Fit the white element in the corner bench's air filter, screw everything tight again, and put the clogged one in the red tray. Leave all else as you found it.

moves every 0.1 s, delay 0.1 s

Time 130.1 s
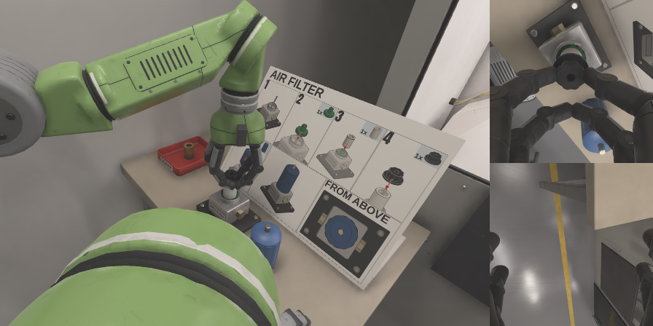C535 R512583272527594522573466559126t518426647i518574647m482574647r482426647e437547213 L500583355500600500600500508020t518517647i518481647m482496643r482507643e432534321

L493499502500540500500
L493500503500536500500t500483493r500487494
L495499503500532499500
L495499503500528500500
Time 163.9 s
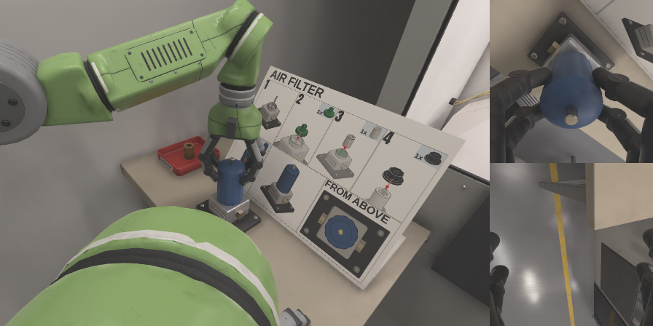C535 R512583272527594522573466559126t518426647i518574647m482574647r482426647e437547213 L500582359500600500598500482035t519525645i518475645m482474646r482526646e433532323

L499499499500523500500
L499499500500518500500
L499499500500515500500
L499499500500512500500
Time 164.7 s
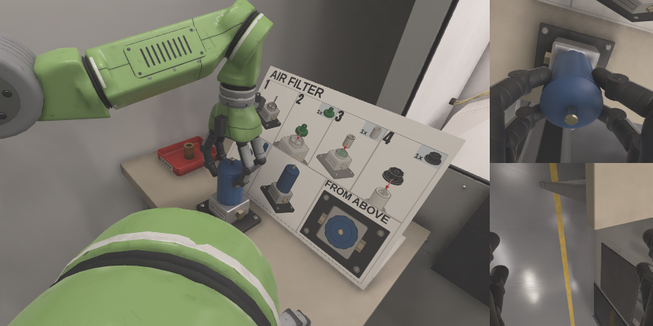C535 R512583272527594522573466559126t518426647i518574647m482574647r482426647e437547213 L500582359500600500581500442035t520525645i518475645m482475646r482526646e433530323

L499498500500510500500
L499499500500509500500t498480492i501531487m501530487r501468486
L499499500500497500500
Li501531487m501529487r501467486
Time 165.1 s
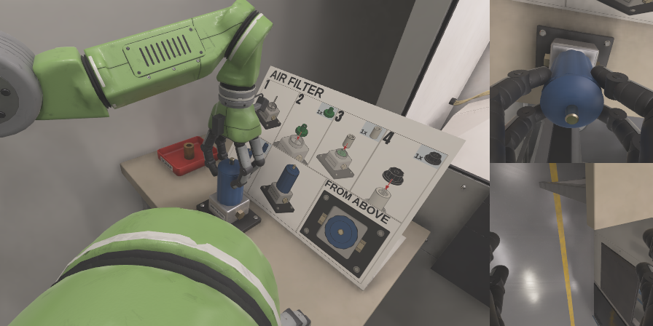C535 R512583272527594522573466559126t518426647i518574647m482574647r482426647e437547213 L500582359500600500577500436034t521524645i518474645m482476645r482526646e432530323

Li501531487m501529487r501468486
Li501530488m501530488r501468487
Li501531488m501530488r501468487
L499499500500502500500t499489497i501516495m501516495r501483495
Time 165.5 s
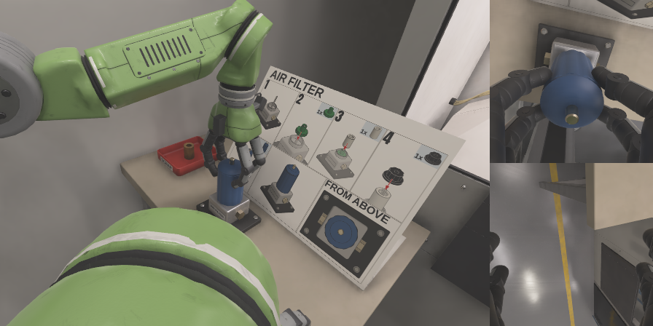C535 R512583272527594522573466559126t518426647i518574647m482574647r482426647e437547213 L500582359500600500580500439034t520525645i518475645m482475646r482526646e432530323

L499499500500503500500t500501500i500501500m500501500r500499500
L499499500500504500500i500499500m500499500r500501500
L499500500500504500500t500502500i500499500m500498500r500501500
L500500499500503500500t500501500i500499500m500498500r500501500
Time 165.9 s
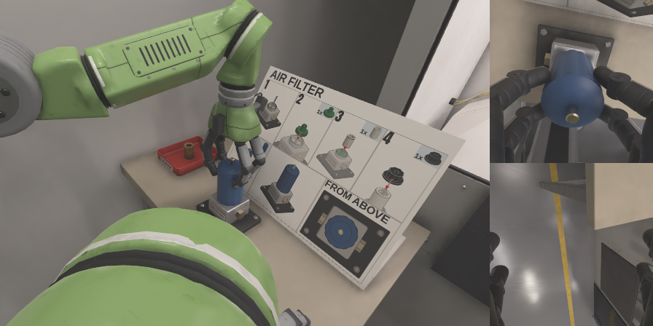C535 R512583272527594522573466559126t518426647i518574647m482574647r482426647e437547213 L499582359500600500578500437038t521527646i518473646m482474646r482529646e432530323

L499500499500503500500t500502500i500498500m500498500r500501500
L499495499t499510500i500491500m500490500r500508500
L499488500t498515501i500484500m500482500r500516500
L499477499500499500500t498517500i500482500m500481500r500518500
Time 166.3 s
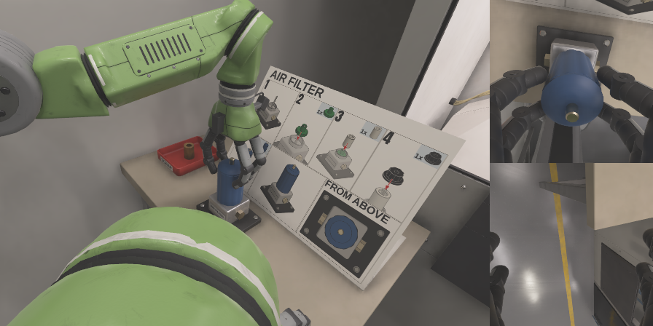C535 R512584272527594522573466559126t518426647i518574647m482574647r482426647e437547213 L500581359500600500576500434049t520533646i518468646m482468646r482533646e432529323

L499467499500497500500t499512500m500487500r500513500
L498463495500497499500t499506500i500493500r500506500
L496466488501498496500
L493474475502500493500
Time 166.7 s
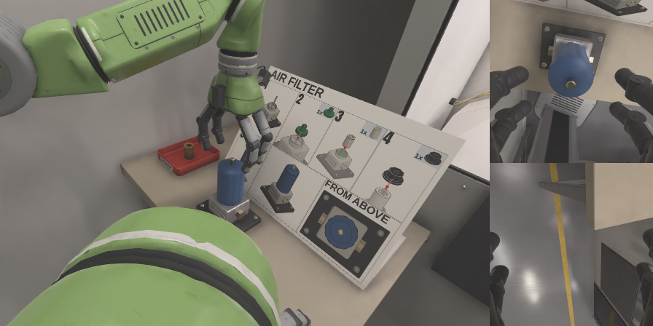C535 R512584272527594522573466559126t518426647i518574647m482574647r482426647e437547213 L499568358501600500578499437079t519547646i518453646m482452646r482548646e433524323

L489481460503502489500
L487487453503503486500
L487492453503503486500
L489495459503503488500
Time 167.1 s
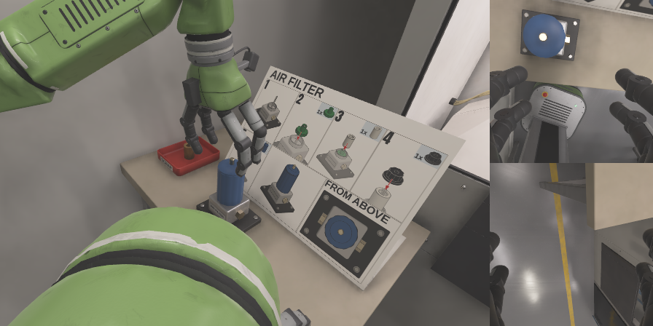C535 R512583272527594522573466559126t518426647i518574647m482574647r482426647e437547213 L496560342519598505575489435080t518548646i518452646m482452646r482548646e421528314

L491497467502503490500
L493499476501502493500
L495499484501502496500
L497499490500501498500
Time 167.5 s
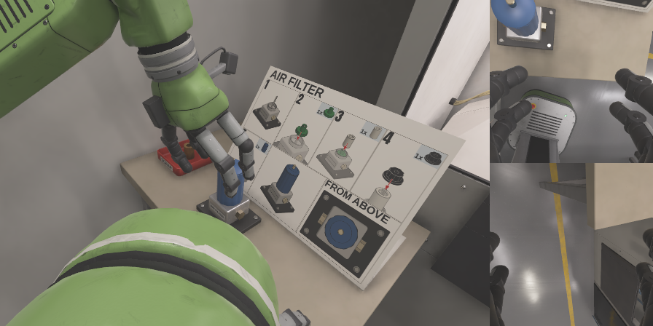C535 R512583272527594522573466559126t518426647i518574647m482574647r482426647e437547213 L494559329532594509571482431080t518548646i518452646m482452646r482548646e408535307

hold
hold
hold
hold
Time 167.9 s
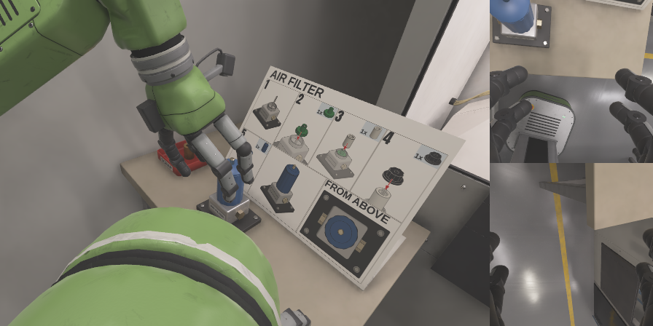C535 R512583272527594522573466559126t518426647i518574647m482574647r482426647e437547213 L494559328533594508570482431080t518548646i518452646m482452646r482548646e407535306

hold
hold
hold
hold
